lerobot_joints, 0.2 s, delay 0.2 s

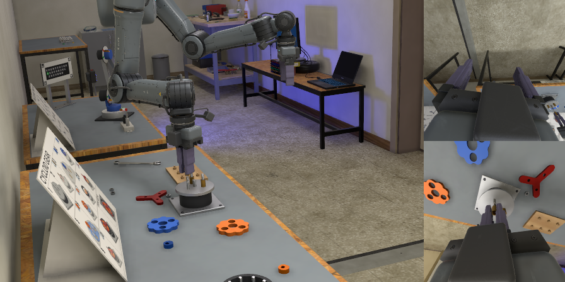R joints -13 -6 53 111 38 -101 45, 156 -541 967, 0 0 -100, -70 71 0, 12. L joints 30 -12 -29 76 15 -109 16, 539 -4 1089, 0 0 -100, 0 -100 0, 94. Torso joints 642. Base. Camera 168 -2047 1488, 4 96 -28, 100 -6 -7
{"right_j1.pos": -12.7, "right_j2.pos": -5.6, "right_j3.pos": 53.0, "right_j4.pos": 110.7, "right_j5.pos": 38.2, "right_j6.pos": -100.8, "right_j7.pos": 45.1, "right_grip.pos": 12, "left_j1.pos": 30.3, "left_j2.pos": -12.0, "left_j3.pos": -28.6, "left_j4.pos": 75.8, "left_j5.pos": 15.4, "left_j6.pos": -108.5, "left_j7.pos": 15.8, "left_grip.pos": 100, "t1.pos": 642.5, "forward.pos": 0.0, "left.pos": 0.0, "turn_left.pos": 0.0}

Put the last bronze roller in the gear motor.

{"right_j1.pos": -12.2, "right_j2.pos": -5.7, "right_j3.pos": 53.4, "right_j4.pos": 110.1, "right_j5.pos": 38.2, "right_j6.pos": -100.5, "right_j7.pos": 44.7, "right_grip.pos": 0, "left_j1.pos": 30.4, "left_j2.pos": -12.0, "left_j3.pos": -28.6, "left_j4.pos": 75.8, "left_j5.pos": 15.4, "left_j6.pos": -108.5, "left_j7.pos": 15.8, "left_grip.pos": 100, "t1.pos": 642.4, "forward.pos": 0.1, "left.pos": 0.1, "turn_left.pos": 0.0}
